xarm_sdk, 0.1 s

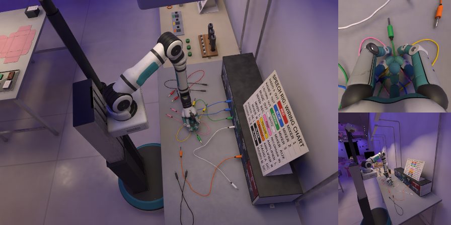R 418 -20 872, 3 -67 -74, -62 57 -54, 19, tips 0 -25 147, 23 -8 147, 6 4 141, 12 -17 93, -6 -4 141. Base. Camera 263 -729 2225, 2 54 -84, 96 -23 -13
arm.set_servo_cartesian([417.7, -20.5, 871.5, -143.9, -23.5, -149.1])
arm.set_gripper_position(103)
arm.move_thumb(0.0, -24.7, 146.6)
arm.move_index(23.5, -7.7, 147.1)
arm.move_middle(5.6, 3.7, 141.1)
arm.move_ring(12.4, -17.2, 92.9)
arm.move_little(-5.8, -4.2, 141.0)
base.move(0.0, 0.0, 0.0)

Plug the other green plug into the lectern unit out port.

arm.set_servo_cartesian([417.7, -20.6, 871.6, -144.0, -23.5, -149.0])
arm.set_gripper_position(118)
arm.move_thumb(0.0, -24.8, 146.6)
arm.move_index(23.4, -7.6, 147.1)
arm.move_middle(7.6, 10.7, 144.1)
arm.move_ring(11.9, -16.7, 93.0)
arm.move_little(-14.3, -4.7, 144.5)
